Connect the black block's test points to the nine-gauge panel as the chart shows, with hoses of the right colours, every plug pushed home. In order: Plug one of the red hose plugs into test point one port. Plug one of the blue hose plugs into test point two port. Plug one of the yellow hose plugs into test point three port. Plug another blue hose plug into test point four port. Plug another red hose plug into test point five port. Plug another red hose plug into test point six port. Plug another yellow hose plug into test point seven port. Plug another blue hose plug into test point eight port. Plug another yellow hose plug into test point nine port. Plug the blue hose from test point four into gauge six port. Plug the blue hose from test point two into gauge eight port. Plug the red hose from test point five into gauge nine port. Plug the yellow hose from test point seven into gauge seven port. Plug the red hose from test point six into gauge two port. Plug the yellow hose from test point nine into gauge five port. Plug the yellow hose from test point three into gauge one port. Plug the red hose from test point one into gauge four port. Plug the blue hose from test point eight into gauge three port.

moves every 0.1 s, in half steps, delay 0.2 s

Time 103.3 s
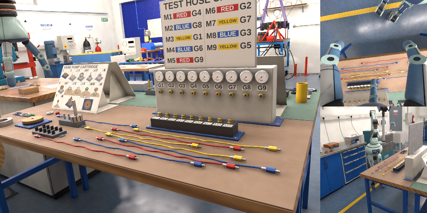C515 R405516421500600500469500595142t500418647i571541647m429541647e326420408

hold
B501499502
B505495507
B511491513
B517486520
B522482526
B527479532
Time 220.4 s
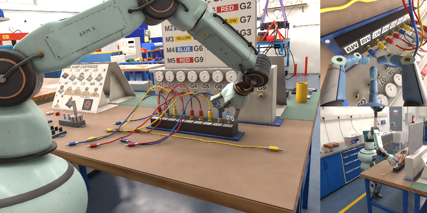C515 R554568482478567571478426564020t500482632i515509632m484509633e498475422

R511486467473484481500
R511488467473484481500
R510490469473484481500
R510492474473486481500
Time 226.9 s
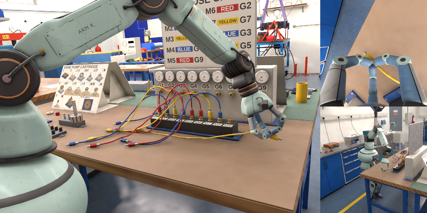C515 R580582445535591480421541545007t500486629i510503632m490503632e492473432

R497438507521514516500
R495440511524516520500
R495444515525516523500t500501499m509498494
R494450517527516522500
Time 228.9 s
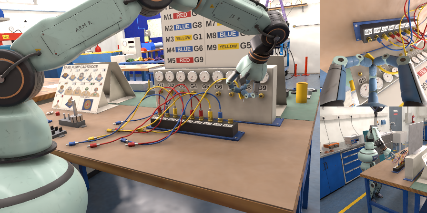C515 R564552475480577561467436570007t500487628i510503632m490503632e498474420

R487544529519512516500t500500501
R490546526513508510500
R494542523
R495528515
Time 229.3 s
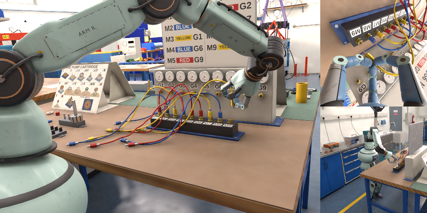C515 R561561483478564573482423562007t500487628i510503632m490503632e500480421

hold
hold
hold
R499508497501500498500
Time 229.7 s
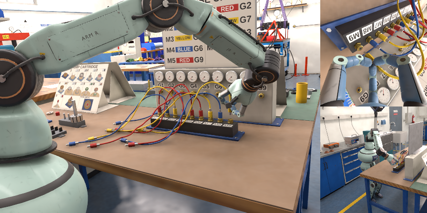C515 R560566486478563574483422561007t500487629i510503632m490503632e501483422

R497516497502500496500
R499516497502500496500
R500512500
R501510503501500498500
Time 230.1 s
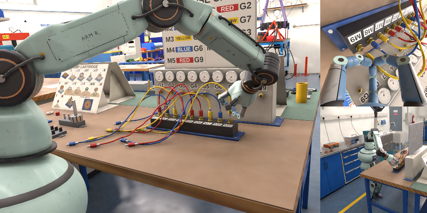C515 R559568485479563575482422560007t500487629i510503632m490503632e501483422

R500508504
R500508504t500501500i491499495
R501508503
R500506500
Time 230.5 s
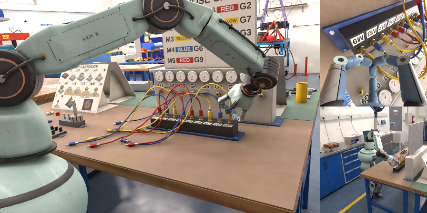C515 R560570486479563575481422560007t500487629i510503632m490503632e501484422

hold
hold
R502510501
R502518501
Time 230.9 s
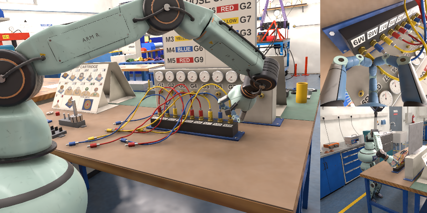C515 R560571486479563575481422560007t500487629i510504632m490503632e501485422

R500522500m510498494
R498522499t500499501i492496494m509496494
R497520501
R499512502
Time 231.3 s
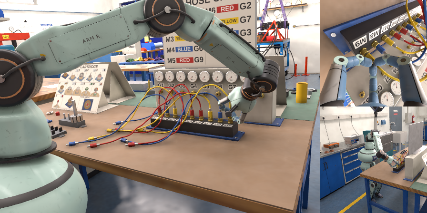C515 R560573485479562575481422559007t500488629i510505632m490505632e502487422

R499502502
R499494502
R499494502m509496494
Rt500502499i492498495
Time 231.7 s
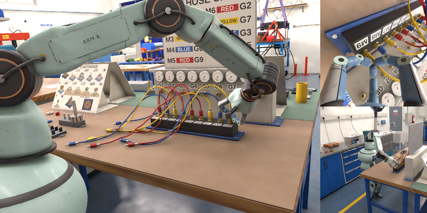C515 R560573486479563575481422560008t500486629i510504632m490504632e502486422

Rm509498494
hold
Rt500502499i494499496m507499496
Rt500501500i498500499m502500499
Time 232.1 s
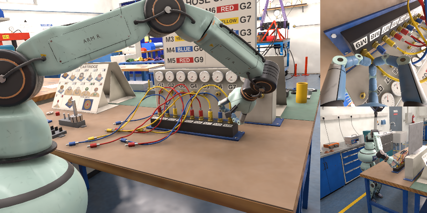C515 R560573486479563575481422560008t500485630i510503632m490503632e502486422

Rt500499500i501501500m499501500
Rt500496500i503502500m497502500
Ri503502500m497502500
Rt500499500
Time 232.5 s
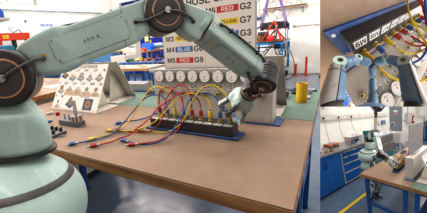C515 R560572486479563575481422560010t500484630i511504632m489503632e502486422

Rt500501501i504503500m496503500
Rt500501502m496504500
Rt500499502i502503500m497504500
Rt500499502i501502501
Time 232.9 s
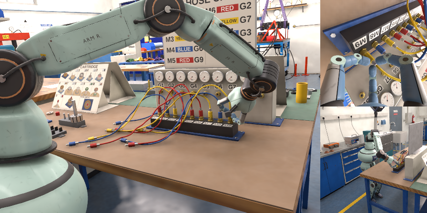C515 R560572486479563575481422560017t500483630i515507632m485506632e502486422

R500498496
R501484478
R500466462i500501500
R481448456496502505500
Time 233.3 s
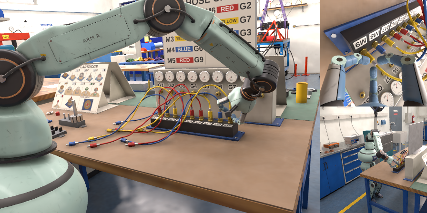C515 R560571484479563575481422560020t500482632i516508633m484509632e501484421

R458436458490504511500
R436434472486506516500
R420436487483508517500
R410438498481510518500
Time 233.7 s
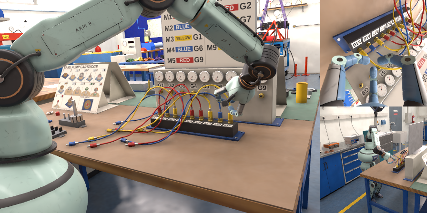C515 R552559475478565572488425565020t500482632i516509632m484509632e495468418

R408436504479510521500
R409440511477510522500
R414448520475510521500
R413456530473512521500
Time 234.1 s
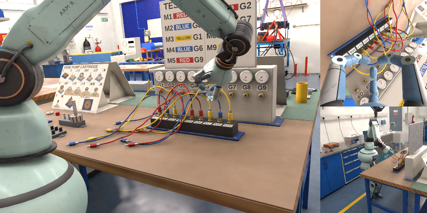C515 R532545476475572564504434575020t500482632i516509632m484509632e480449420

R413466541471514520500
R417474552472514518500
R425482558472514518500
R430488565470514517500
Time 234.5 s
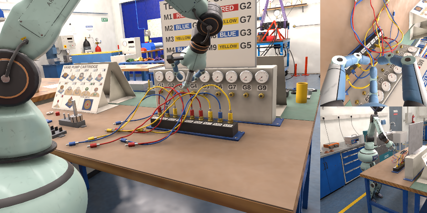C515 R514538484470580552521452585020t500482632i516509632m484509632e466439424

R436494567471516515500
R441498570470516513500
R442500572471516511500
R444504573471518511500
